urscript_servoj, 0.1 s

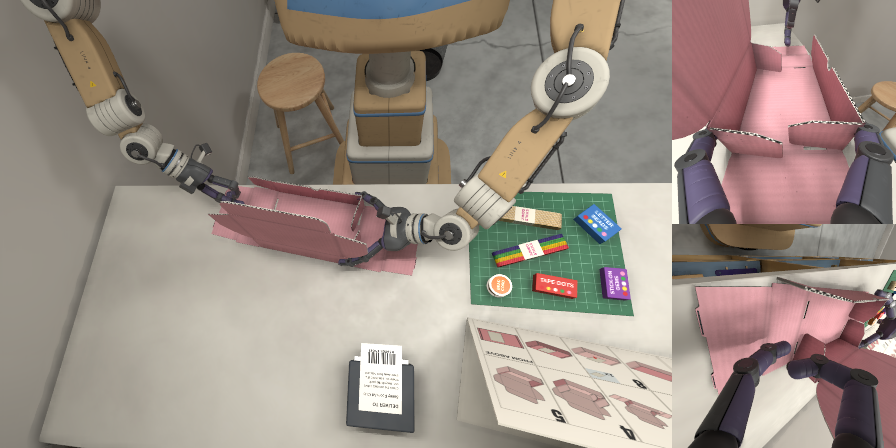R joints 78 71 -123 93 -17 25 30, 355 -351 843, 23 62 -75, 0 77 64, 0, tips 0 0 147, 0 11 108. L joints 62 2 -112 42 -8 45 144, 413 -76 845, -13 -88 -45, -99 15 0, 126, tips 0 81 141, 0 -78 142. Torso joints 551. Base. Camera 659 20 1573, -33 -16 -93, -8 99 -15
servoj([1.3616, 1.2476, -2.1445, 1.6211, -0.2939, 0.4321, 0.5185]) # right
rq_move(255) # right
set_thumb([0.000, 0.000, 0.147]) # right
set_index([0.000, 0.011, 0.108]) # right
servoj([1.0900, 0.0396, -1.9507, 0.7247, -0.1382, 0.7781, 2.5088]) # left
rq_move(0) # left
set_thumb([0.000, 0.081, 0.141]) # left
set_index([0.000, -0.078, 0.142]) # left
set_torso([0.551])
set_base([0.000, 0.000, 0.0000])

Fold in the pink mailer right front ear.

servoj([1.3720, 1.2694, -2.1542, 1.5955, -0.3543, 0.5094, 0.5201]) # right
set_thumb([0.000, 0.000, 0.146]) # right
set_index([0.000, 0.011, 0.109]) # right
servoj([1.0775, 0.0259, -1.9537, 0.7006, -0.1365, 0.7862, 2.5071]) # left
set_thumb([0.000, 0.056, 0.149]) # left
set_index([0.000, -0.039, 0.150]) # left
set_base([0.000, 0.000, 0.0001])
